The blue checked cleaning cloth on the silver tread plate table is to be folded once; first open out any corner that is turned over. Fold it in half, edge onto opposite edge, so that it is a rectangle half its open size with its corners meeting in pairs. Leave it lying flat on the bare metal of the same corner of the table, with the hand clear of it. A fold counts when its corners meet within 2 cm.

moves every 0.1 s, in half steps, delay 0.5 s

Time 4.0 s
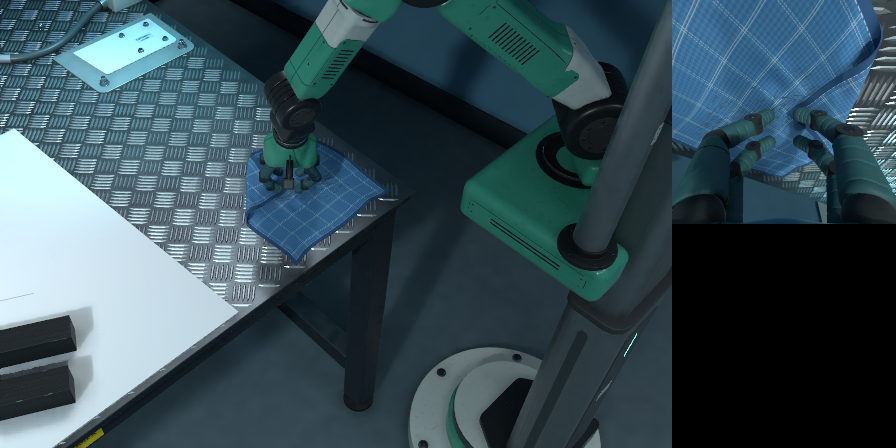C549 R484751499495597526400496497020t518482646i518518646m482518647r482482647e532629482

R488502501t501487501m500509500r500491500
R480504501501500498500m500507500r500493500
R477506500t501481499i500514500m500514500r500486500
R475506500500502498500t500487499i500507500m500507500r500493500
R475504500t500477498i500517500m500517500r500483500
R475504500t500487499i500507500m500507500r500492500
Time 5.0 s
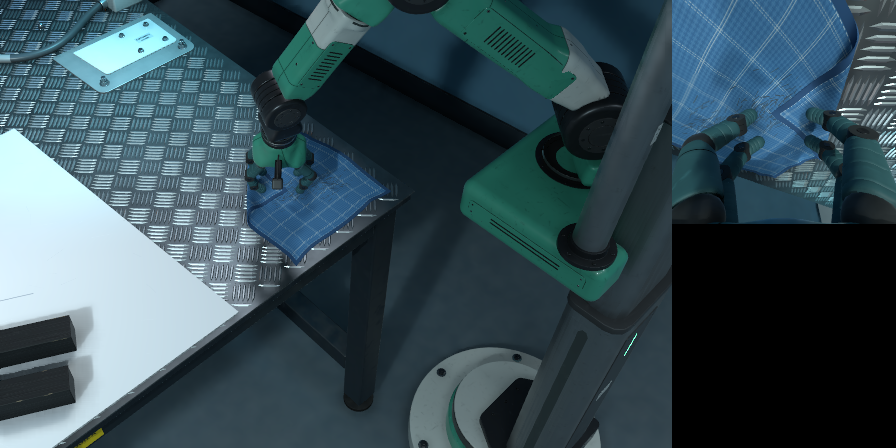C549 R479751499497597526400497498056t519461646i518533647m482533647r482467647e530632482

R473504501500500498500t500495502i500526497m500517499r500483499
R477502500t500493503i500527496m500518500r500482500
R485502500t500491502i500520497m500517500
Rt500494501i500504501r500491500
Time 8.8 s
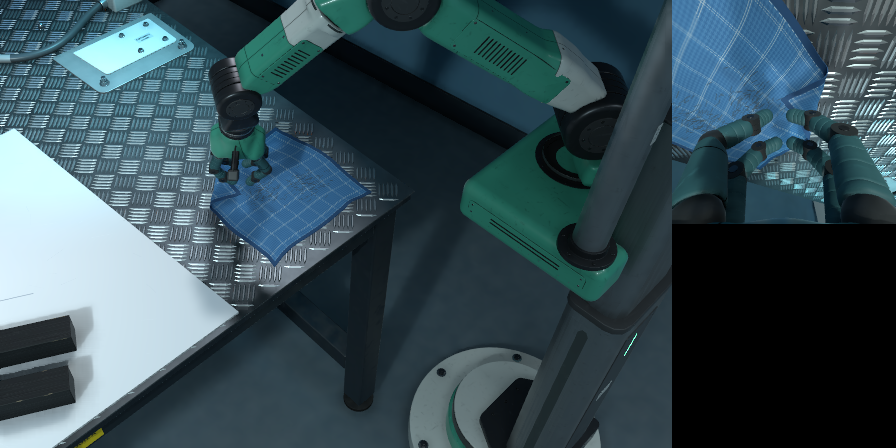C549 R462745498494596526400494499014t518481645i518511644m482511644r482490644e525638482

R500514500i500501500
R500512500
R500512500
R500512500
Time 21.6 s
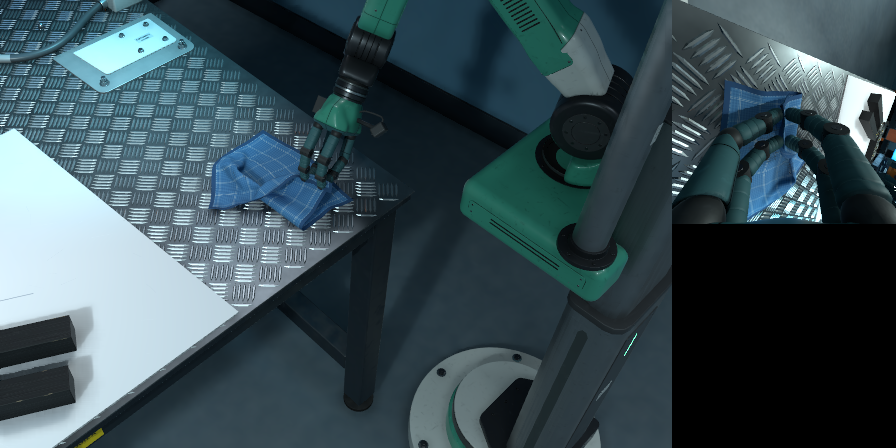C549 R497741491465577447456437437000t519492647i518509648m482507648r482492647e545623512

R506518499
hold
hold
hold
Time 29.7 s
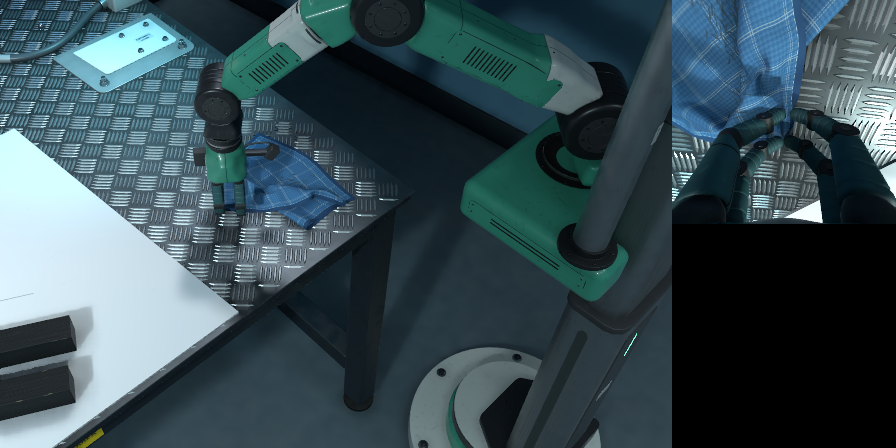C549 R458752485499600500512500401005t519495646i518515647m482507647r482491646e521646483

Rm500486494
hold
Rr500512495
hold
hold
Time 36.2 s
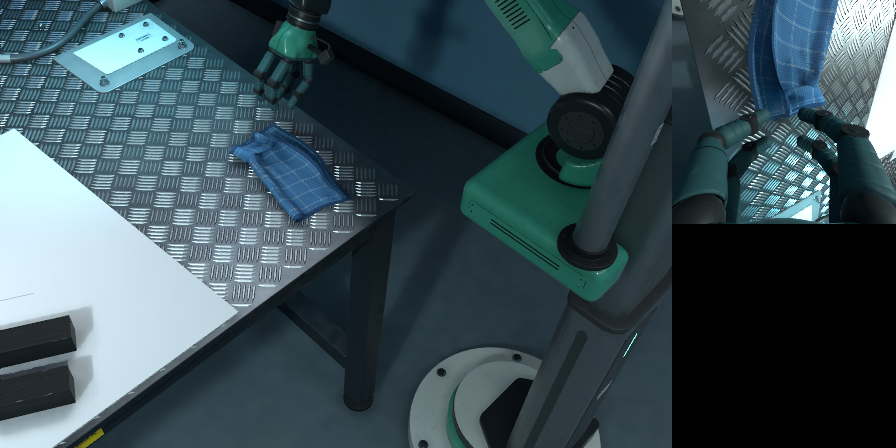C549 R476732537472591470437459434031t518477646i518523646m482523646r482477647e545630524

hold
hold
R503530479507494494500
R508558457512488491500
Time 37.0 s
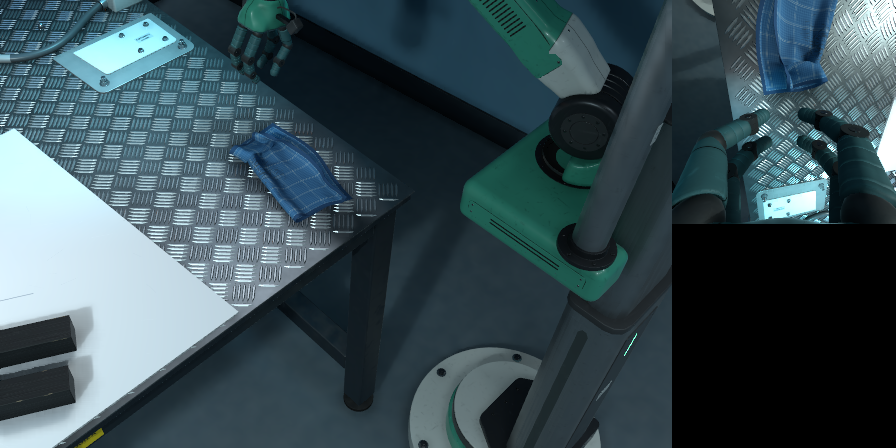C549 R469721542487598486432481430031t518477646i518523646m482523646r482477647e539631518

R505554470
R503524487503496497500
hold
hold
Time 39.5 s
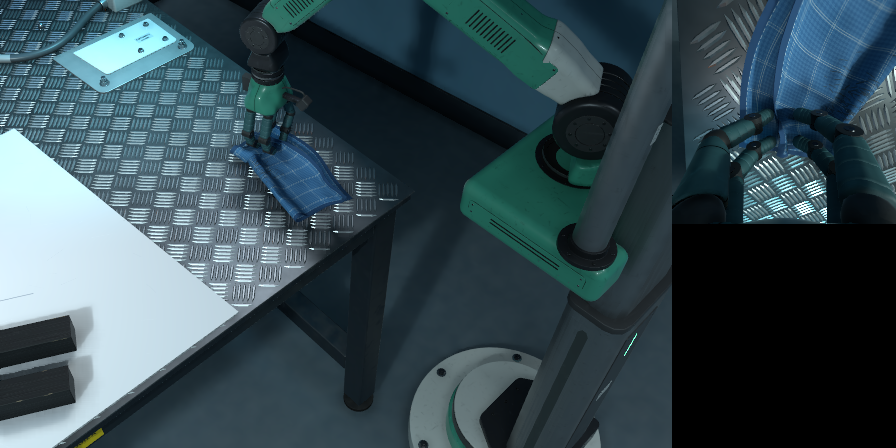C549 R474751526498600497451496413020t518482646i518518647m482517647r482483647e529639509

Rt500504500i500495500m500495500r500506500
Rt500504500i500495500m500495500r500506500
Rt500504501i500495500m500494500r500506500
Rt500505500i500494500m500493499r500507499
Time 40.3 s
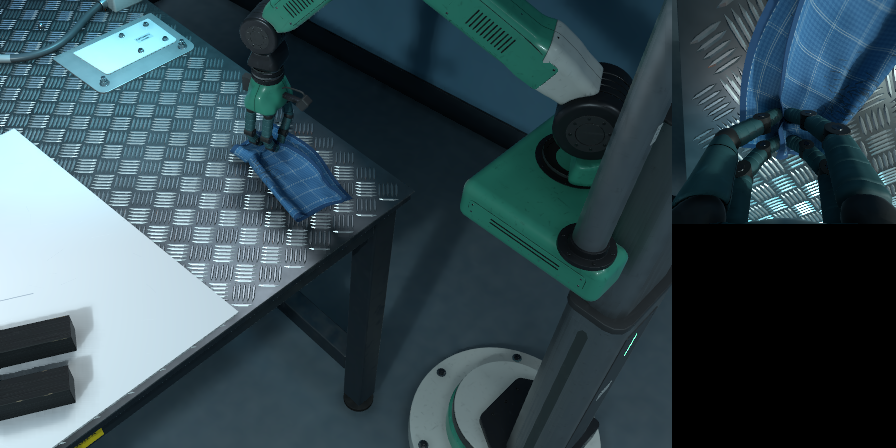C549 R474751526498600497451496413001t518491647i518508647m482508648r482493648e529639509

Rt500512494i500483492m500482492r500517492
hold
hold
Rm500482492
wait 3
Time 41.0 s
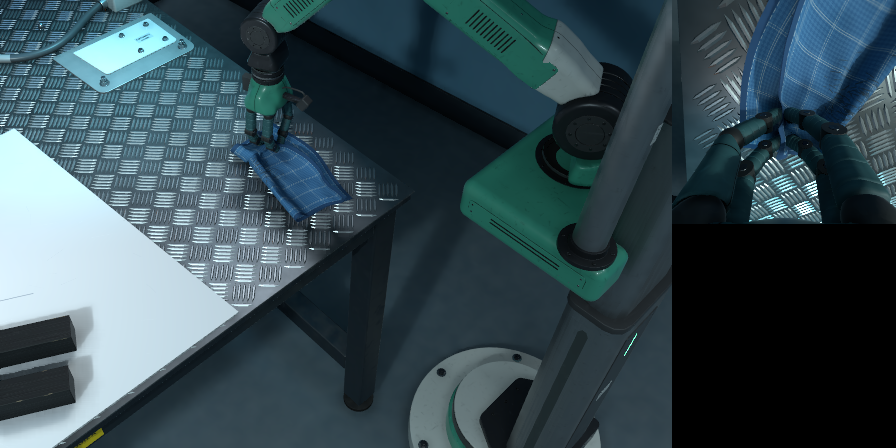C549 R474751526498600496451496413000t518492648i518508649m482508649r482494649e529639509

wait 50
R505490505490506509500
R511480510480510518500
R514472515473514523500
R514474513473514523500
R511476510471516524500
R510476508471516524500
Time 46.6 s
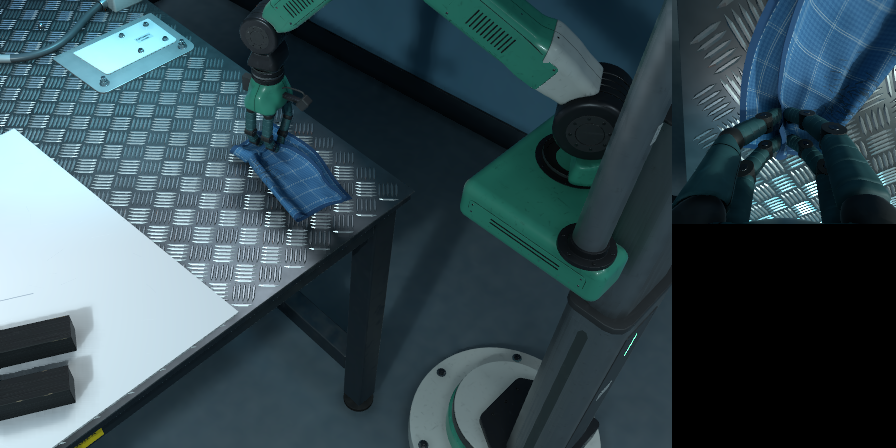C549 R474751526498600496451496413000t518492648i518508649m482509649r482494649e529639509

R510476508473516523500
R507478504473514525500
R507480502473514525500
R504478501471516526500
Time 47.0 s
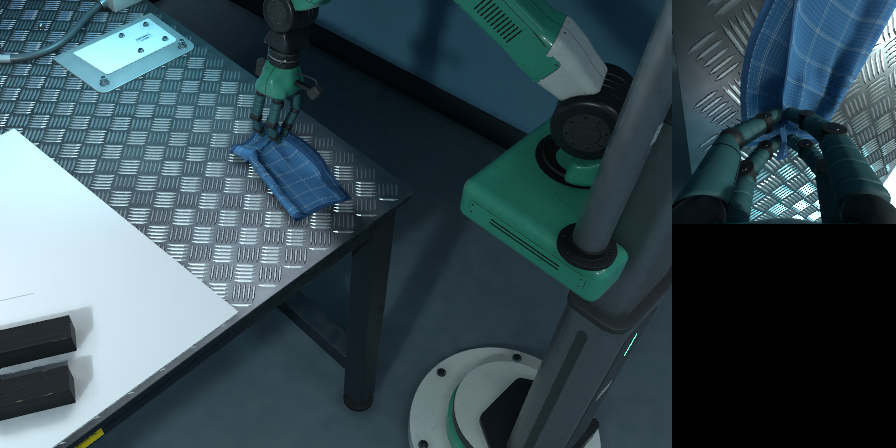C549 R475746528483597481446474420000t518492648i518508649m482509649r482494649e535634515

R504478499471516524500
R505480497471516524500
R505482497473514523500
R503484495473514523500
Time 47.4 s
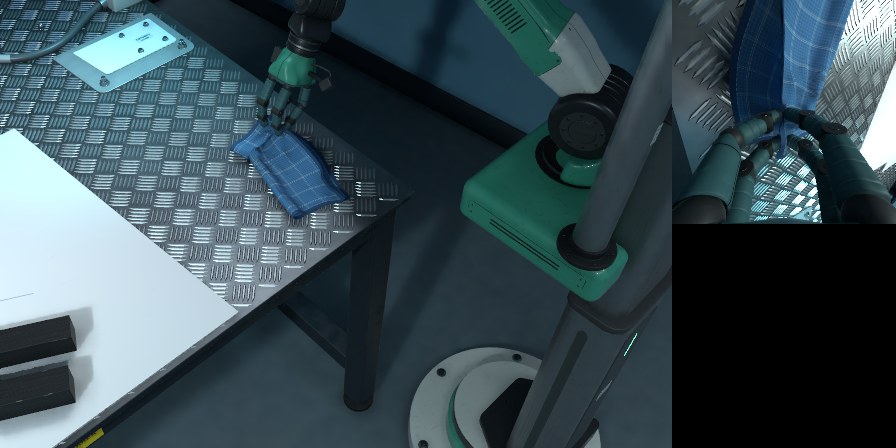C549 R477742528465588467444452432000t518492648i518508649m482508649r482494649e541631521

R502482491473514525500
R502484491473514523500
R500490494482510517500
hold
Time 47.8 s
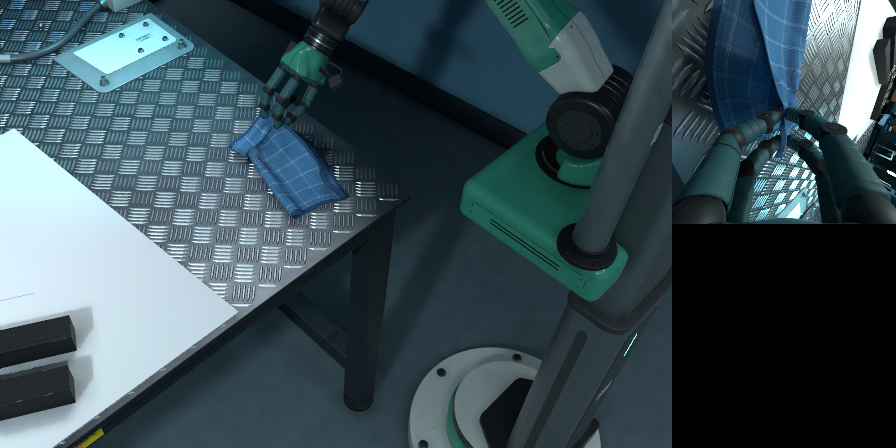C549 R477737528448573456447432449000t518492648i518508649m482508649r482494649e546631527

hold
hold
hold
hold
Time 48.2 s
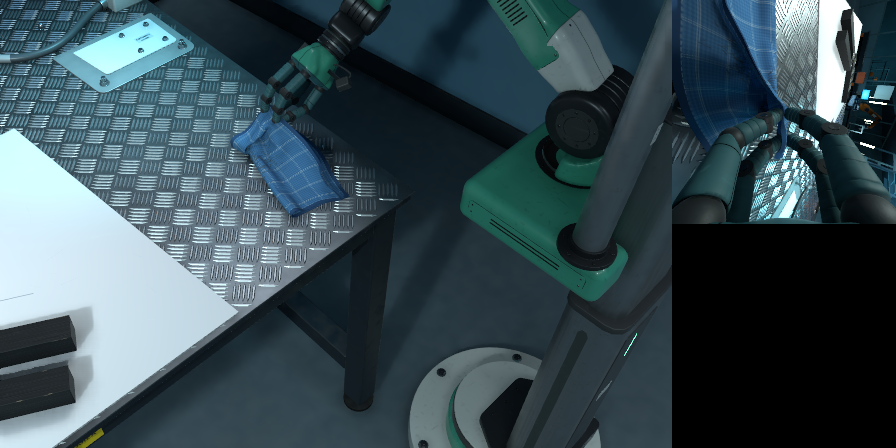C549 R477734526434556451455417466000t518492648i518508649m482508649r482494649e547632532

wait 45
R500502502
R507510511503504495500
R513520519506508490500
R514526523507510488500
R514528521507510488500
R511530520507510488500
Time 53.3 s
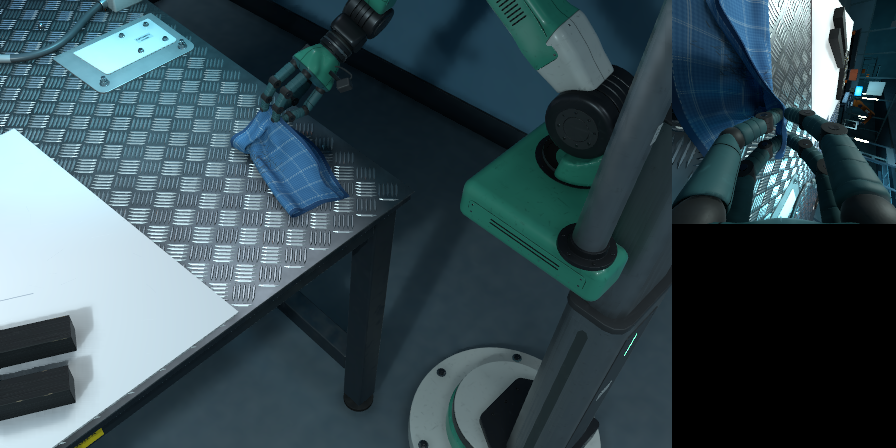C549 R477733526432554450456416468000t518492648i518508649m482508649r482494649e547633533

R511532518507512488500
R508534515507512488500
R505534513507510488500
R503536512507510488500
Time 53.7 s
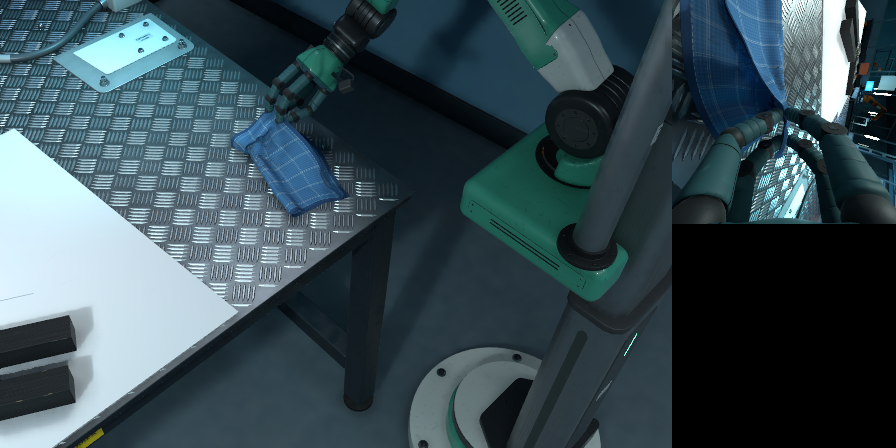C549 R479737529433560455450420467000t518492648i518508649m482509649r482494649e548633533

R502534510507510488500
R503524503
hold
R500502502
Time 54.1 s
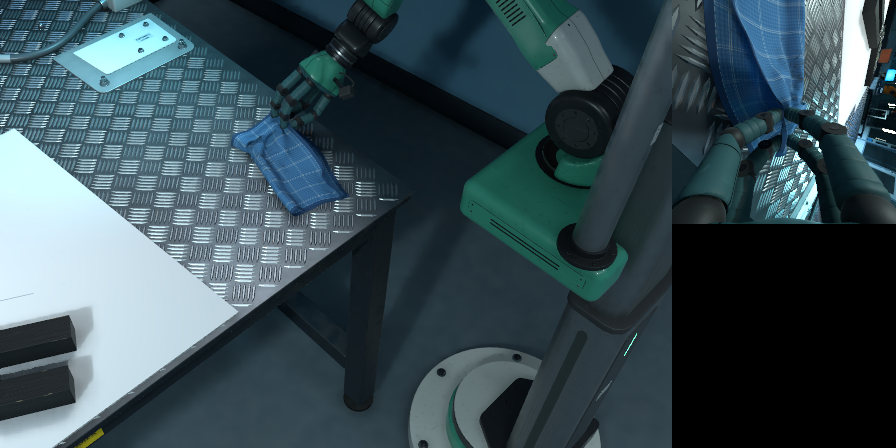C549 R481744533435567463441426468000t518492648i518508649m482508649r482494649e547634534

hold
hold
hold
hold
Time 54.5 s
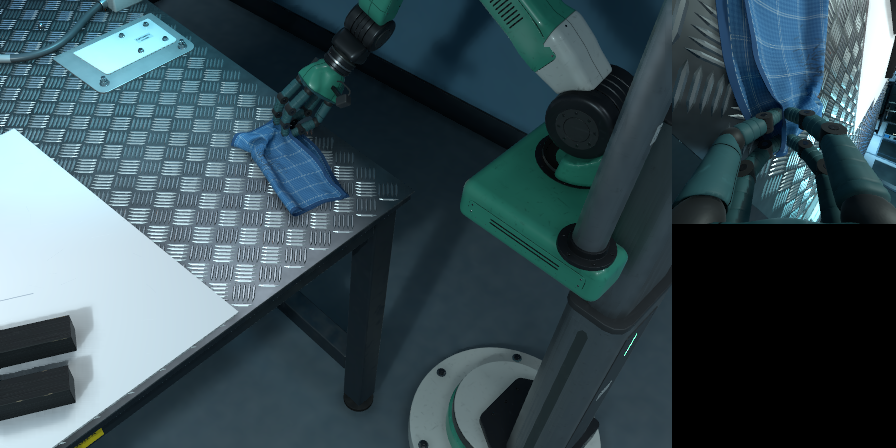C549 R482749534438572469435431468000t518492648i518508649m482508649r482494649e545636533

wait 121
R493490496t500511495i500484493m500483492r500515493
R485484491t500503497i500493495m500492495r500506496
R486484493t500491498i500507497m500506497r500491498
R495494497t500485499i500515498m500514498r500483498
R514496507t500484500i500517499m500516498r500482499
R530490513501500498500t500491500i500512500m500512500r500487500
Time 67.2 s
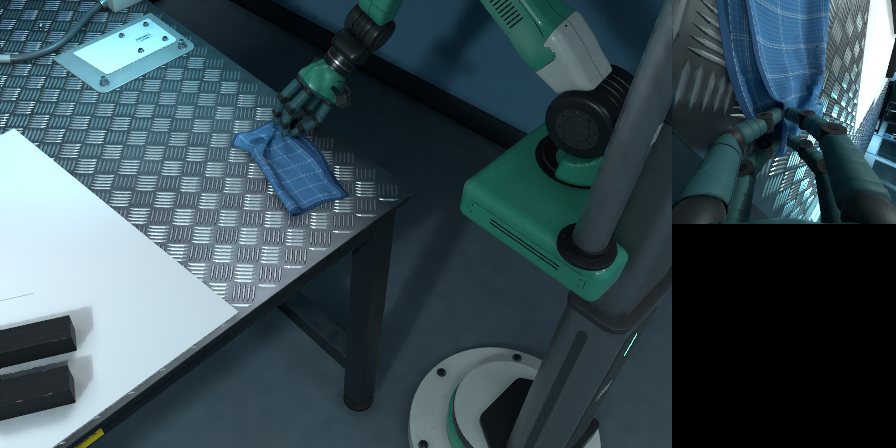C549 R481749535438572469435431468000t518492648i518508649m482508649r482494649e545636533

R537478517507500486500i500505500m500505500r500495500
R535466516514500474500
R521448509516500467500
R507434504518500465500
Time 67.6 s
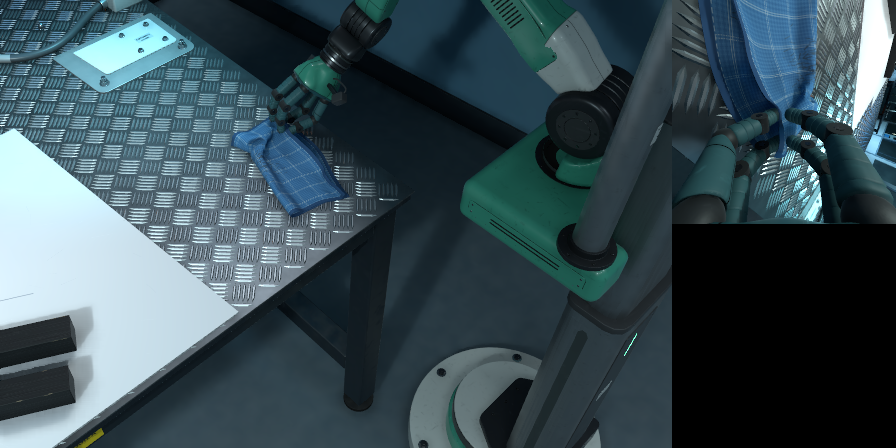C549 R479747534438572469435431468010t518486646i518512646m482512647r482489647e545635532

R501446504514500474500
R499472502
hold
hold
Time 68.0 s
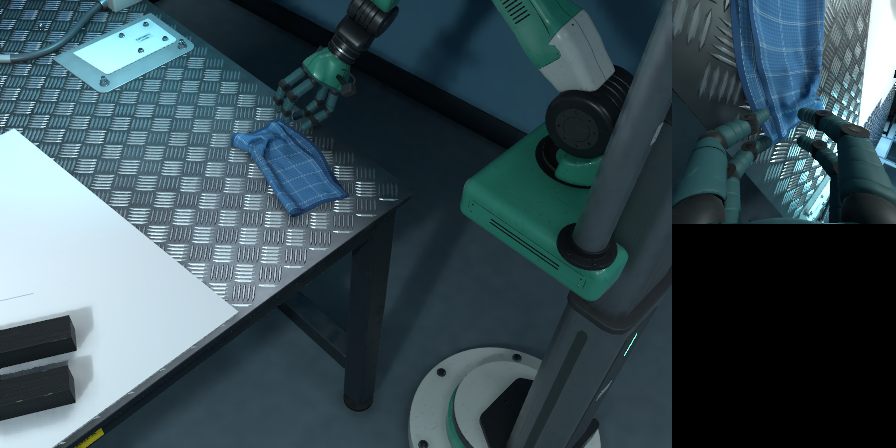C549 R486744537444578472430437466031t518477646i518523646m482523647r482477647e550629530

hold
R507500461505500488500t500504500i500496500m500495500r500505500
R512500427511498479500
R517500397515496471500t500504500i500496500m500495500r500505500
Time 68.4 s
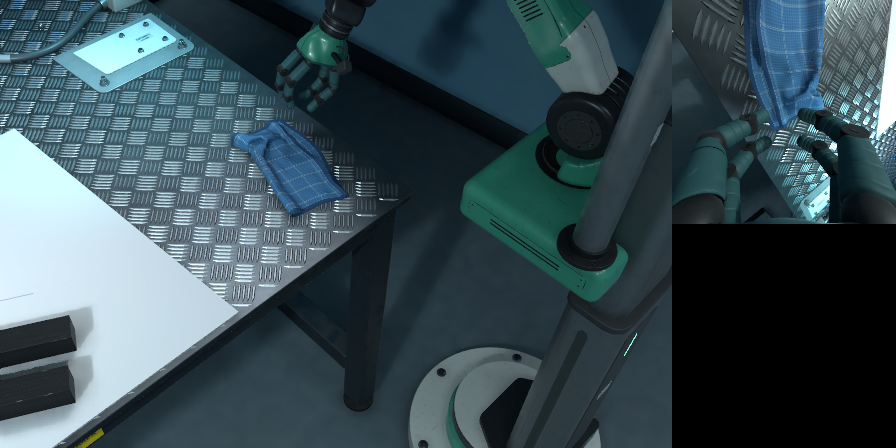C549 R487734537458588480421453461031t518477646i518523646m482523647r482477647e553621522

R517502397515496471500t500504500i500496500m500495500r500505500
R518506400515498471500t500504500i500496500
R516510401515498471500t500503499i500495498m500495498r500505498
R518514399515498469500t500502500i500498500m500499500r500501500
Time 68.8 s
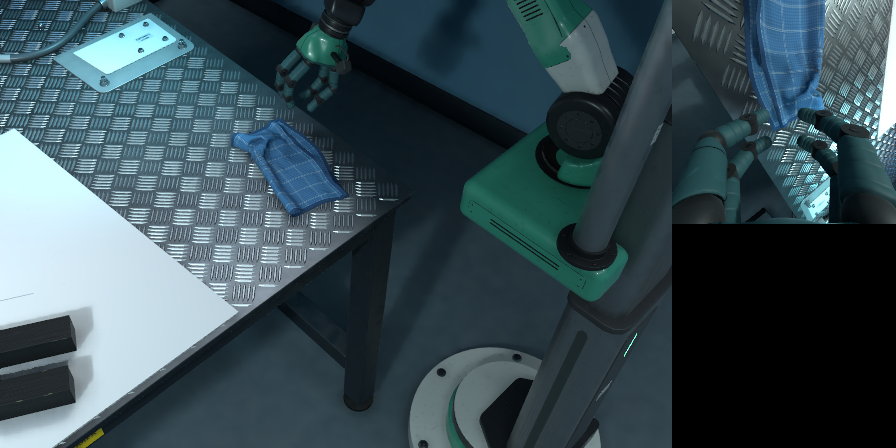C549 R488735536460589480420455461030t518477646i518523646m482523647r482477647e553621520

R517518403515496469500t500503499i500496499m500495499r500505499
R516532409515496469500t500500501i500500501m500501501r500499501
R513540422513498472500t500502499i500497499m500496499r500504499
R508534450510500481500t500499501i500501501m500503501r500498501
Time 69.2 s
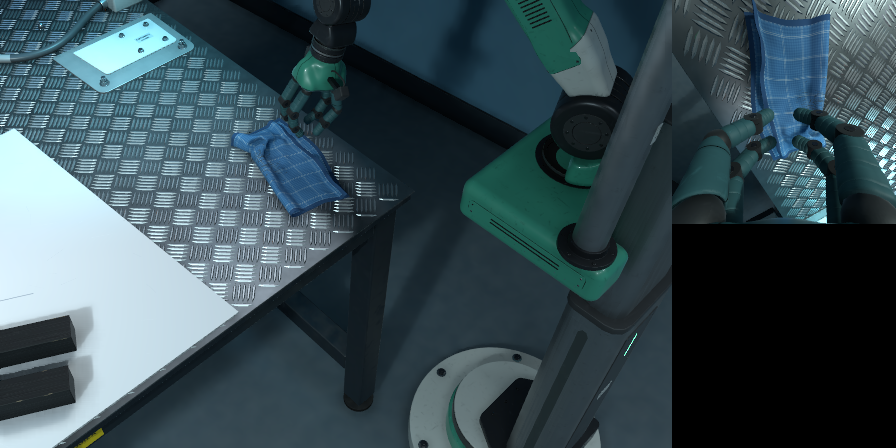C549 R491735517478597489414475455019t518483646i518518646m482517647r482483647e550616505

hold
Rm500503501r500497501
hold
R500500500
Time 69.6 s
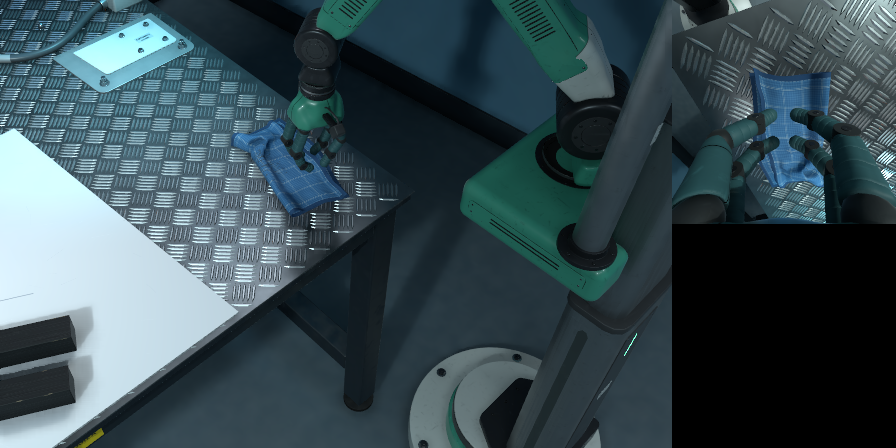C549 R495739499497600499413497451013t518486646i518514646m482513646r482487646e545618492

R502510500
R504528499500498498500
R504542499
R500538498
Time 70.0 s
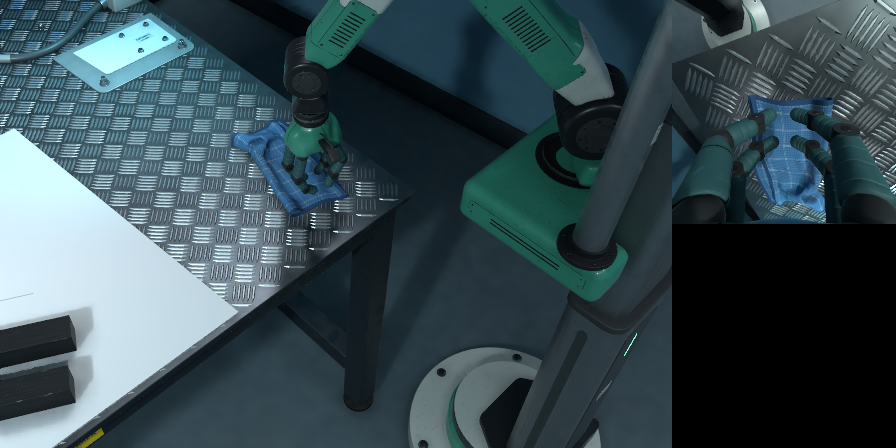C549 R497743492505600503413506451015t518485647i518515646m482515647r482486647e540621487

R500526500
R500516500
R500510500
hold
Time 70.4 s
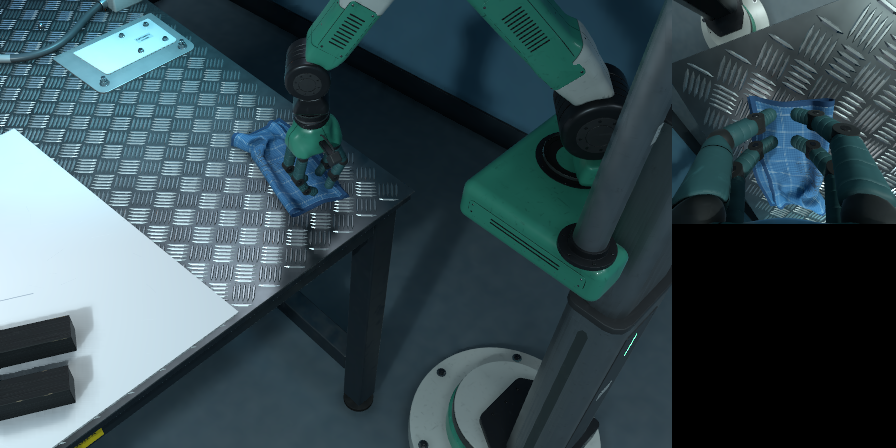C549 R497745492506600503413506451015t518485647i518515647m482515647r482485647e539622487

hold
hold
R500502500
R500504500
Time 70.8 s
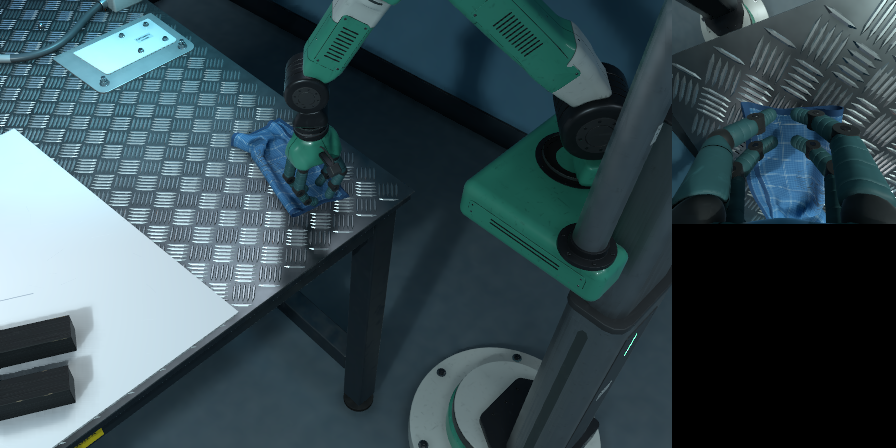C549 R497751492506600503413507450015t518485647i518515647m482515647r482485647e535626487

R504506501499500502500t500494500i500508500m500506500r500494500
R509506504499500504500i500509500m500507500
R515506509497500505500t500489500i500516500m500514500r500489500
R515504509497500505500t500491500i500516501m500515500r500491500
R515504509t500490500i500518501m500517500r500490500
R514504507499500502500t500489500i500518501m500517500r500490500
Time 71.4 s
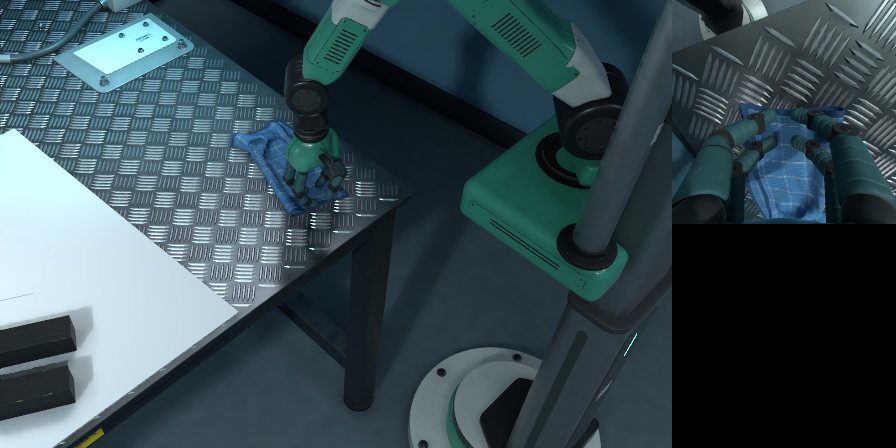C549 R497752492506600503413507450015t518484647i518515646m482515647r482484647e535626487

R510504506499500502500t500490500i500516501m500514500r500491500
Rt500492499i500513500m500510500r500492500
Rt500499500i500509500r500493500
R500504500t500504499i500498500m500497500r500503499
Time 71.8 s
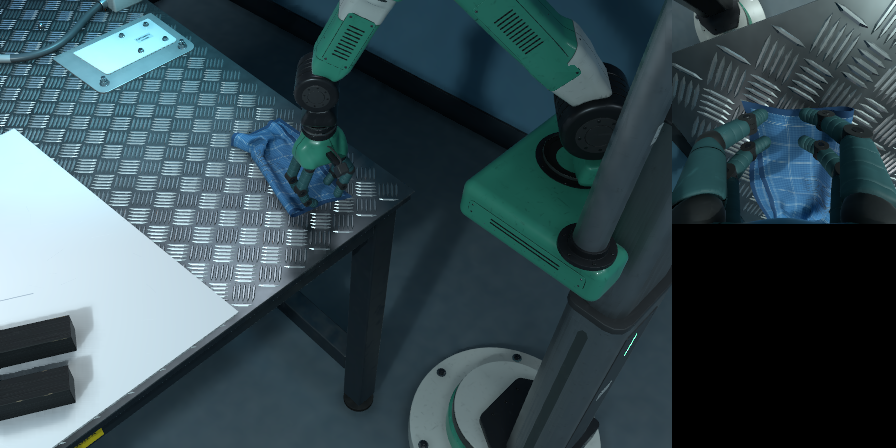C549 R499752493502600501413503450037t518474647i518527645m482527646r482475647e537625489

Rt500509499i500487500m500488500r500513498
Rt500502500i500495501m500495501r500501500
Ri500495501m500495501r500497501
Ri500499501m500498501
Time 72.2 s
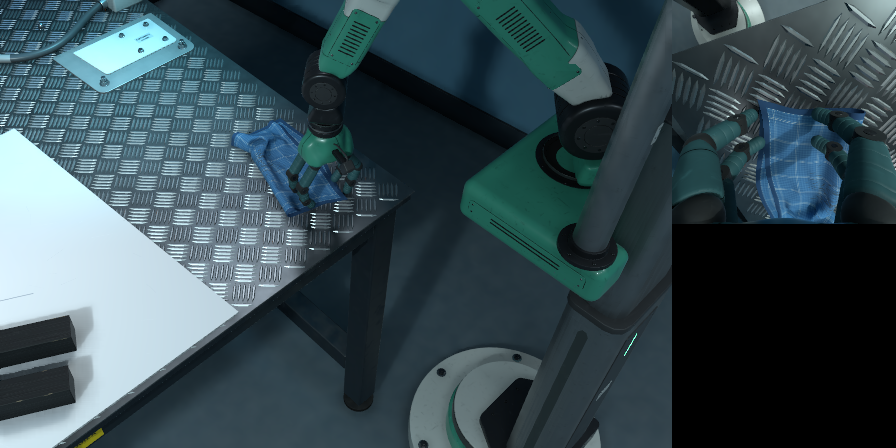C549 R501752494501600500413501450062t518463646i518540646m482541646r482467646e538624490

hold
Ri500498501
R500500500500500500500m500498500
R502496500m500498500
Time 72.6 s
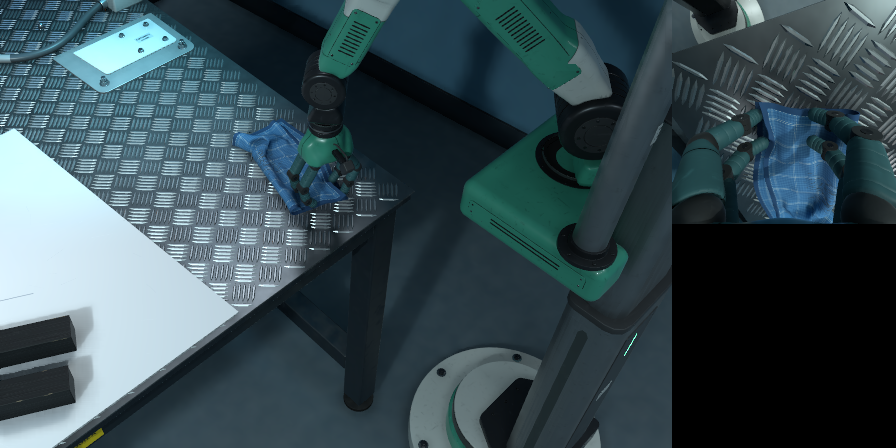C549 R501752494501600500413501450051t518468646i518535646m482535646r482472646e538624490

R504488501
R507472502501500498500m500499500
R506458507501508498500t500489500i500511500m500511500r500489500
R499454511504522499500t500484500i500516500m500516500r500484500
R491460515506534499500t500486500m500515500
R482468517506540499500
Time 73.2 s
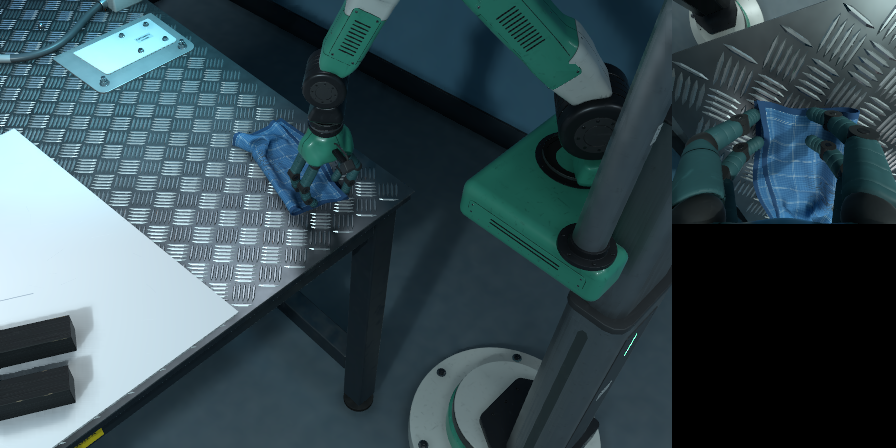C549 R501752494500600500413500450051t518466646i518533647m482533647r482467647e538623490

R478474520506542499500
R473480525506542499500
R471484526506542499500
R470488526506542499500
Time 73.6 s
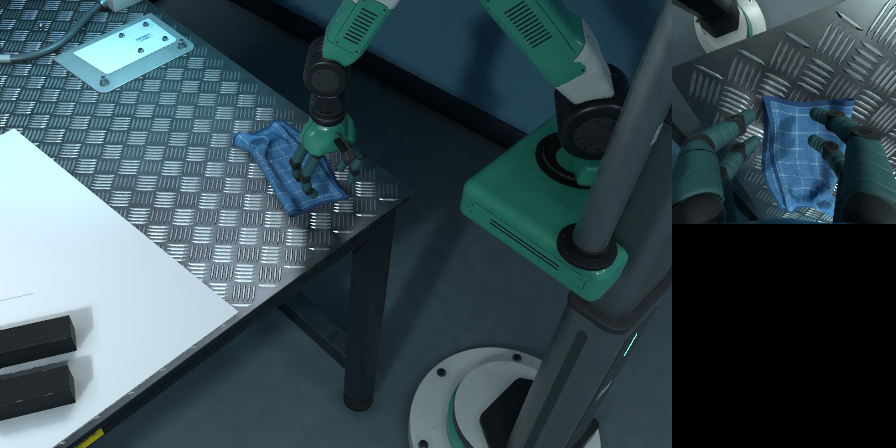C549 R502745496501600501411501455066t518458646i518540647m482540647r482459647e543619490

R471492526508542498500
R471494526508542498500
R470496526508542498500
R469496524506540500500
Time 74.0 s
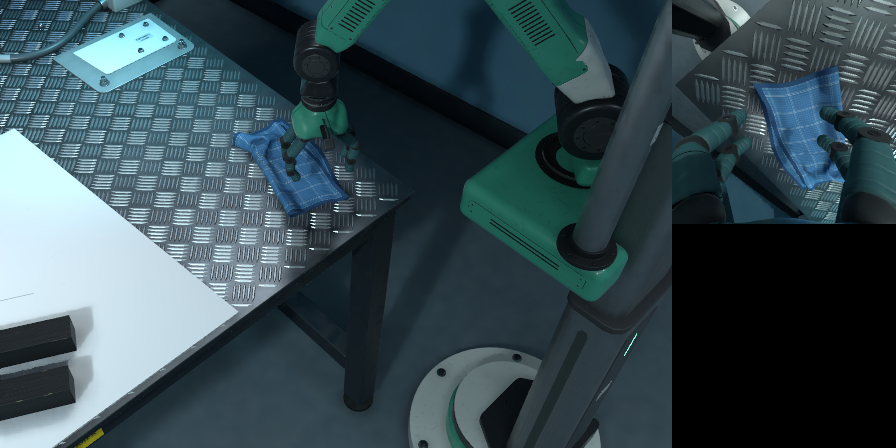C549 R498739499503600504402504481082t518451646i518548647m482548647r482451647e544618490

R469498524506540500500
R471498524506540500500
R469500524506542499500
R467502525506542499500
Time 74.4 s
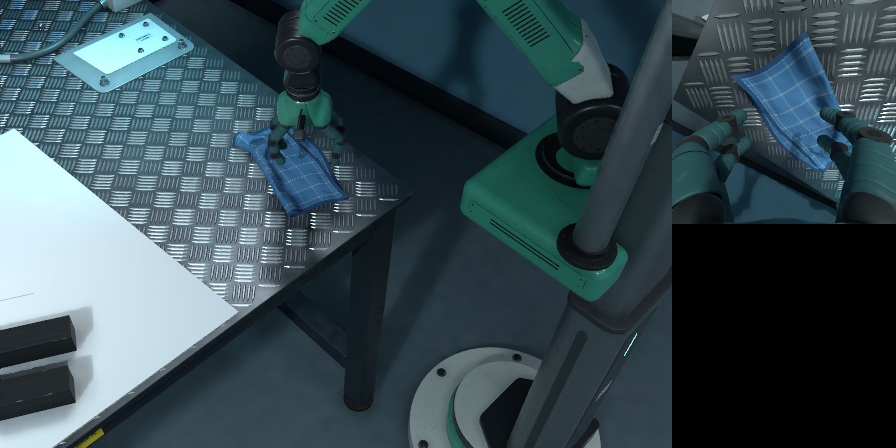C549 R492737504506600508401505509082t518451646i518548647m482548647r482451647e541621492

R467504525506542499500
R469506522508542498500
R469506522508542498500
R468508520506540500500
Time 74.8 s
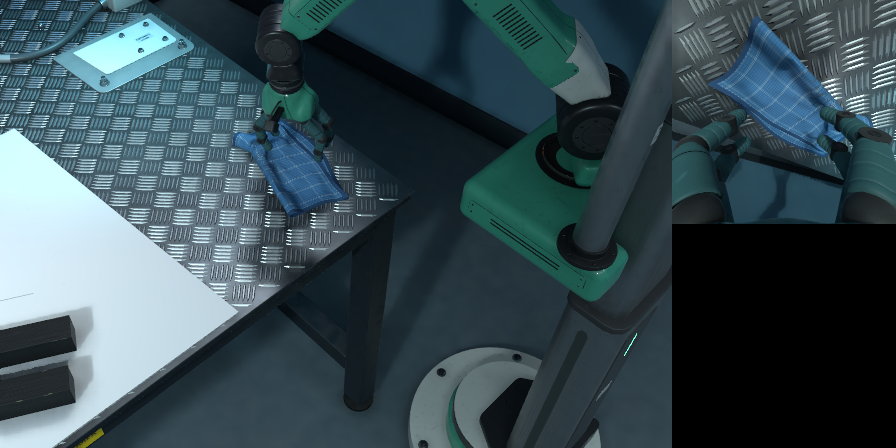C549 R487737509509599510407505536082t518451646i518548647m482548647r482451647e537625494

R470512520506540500500
R473518517506540500500
R479520514506534499500
R488512509504520499500
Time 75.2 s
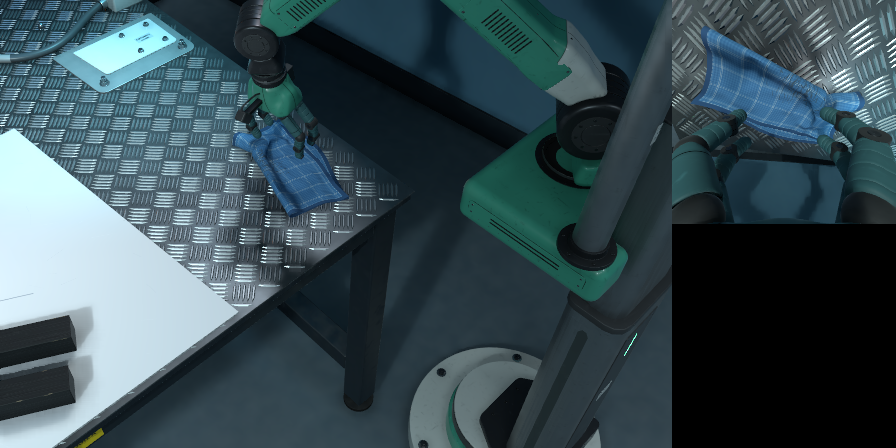C549 R481737514513599511421504561082t518451646i518548647m482548647r482451647e532631496

hold
R500500500
hold
hold
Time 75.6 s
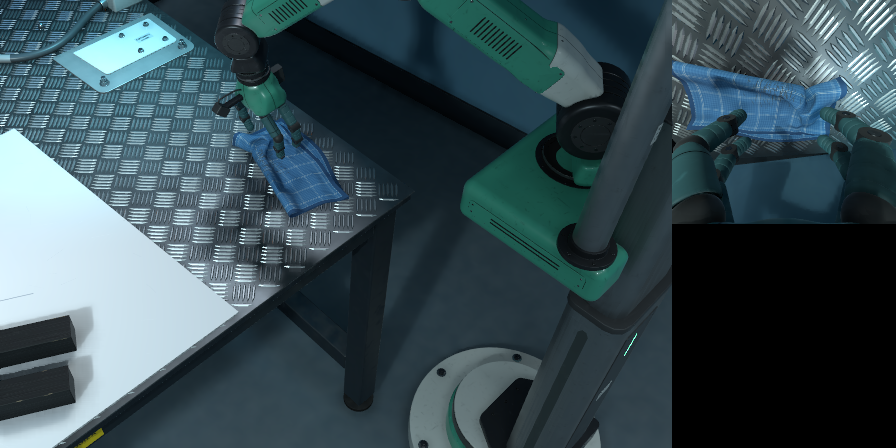C549 R475739518516598511440501580082t518451646i518548647m482548647r482451647e527638498

R500514500500500502500
R500530500
R500538500
R500536500
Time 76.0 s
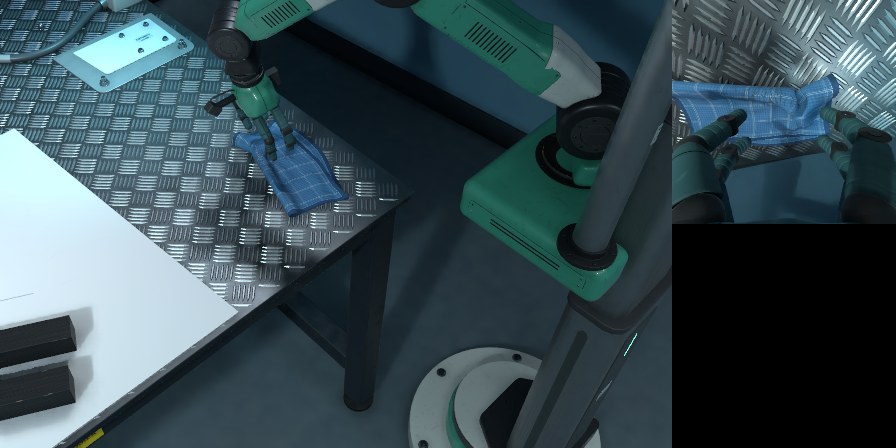C549 R474741519518598511447500585082t518451646i518548647m482548647r482451647e526640499

R500528500
R500522500
R500514500
R500510500
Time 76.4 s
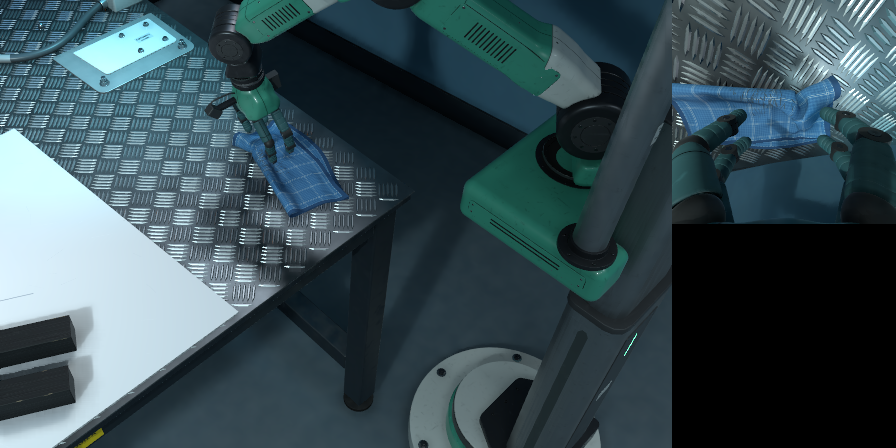C549 R473743519517598511447499585082t518451646i518548647m482548647r482451647e525641499

R500506500
hold
hold
hold
